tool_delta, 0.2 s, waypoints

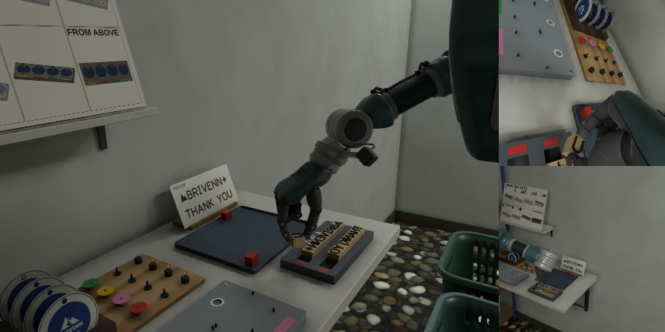R 82 346 695, 0 100 1, -97 0 -26, 10, tips 15 29 124, 15 63 125, 7 45 63, -10 43 56, -22 42 51. Base. Camera 412, -1 29 96, 100 3 0

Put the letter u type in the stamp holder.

R508491500500500518490t500509497i501491498m500500500r500499501l500500500 B500500500
